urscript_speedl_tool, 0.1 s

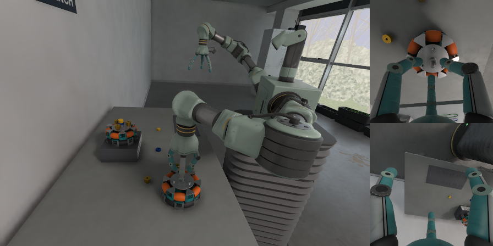R 119 148 1277, 0 100 0, -20 0 -98, 142, tips 0 -82 147, 71 41 147, -71 41 147. L 18 403 495, -1 100 0, 89 1 46, 41, tips 0 28 147, 25 -14 147, -25 -14 147. Base. Camera 513, 3 41 91, 100 -7 0

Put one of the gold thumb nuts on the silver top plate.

speedl(in_tool([0.000, 0.000, 0.000, 0.00, 0.00, 0.00]), a=5) # right
rq_move(0) # right
set_thumb([0.000, 0.000, 0.000]) # right
set_index([0.000, 0.000, 0.000]) # right
set_middle([0.000, 0.000, 0.000]) # right
speedl(in_tool([0.105, -0.068, -0.001, 0.02, -0.03, -1.34]), a=5) # left
rq_move(184) # left
set_thumb([0.000, 0.000, 0.000]) # left
set_index([-0.009, 0.004, -0.004]) # left
set_middle([0.000, 0.000, 0.000]) # left
set_base([0.000, 0.000, 0.00])
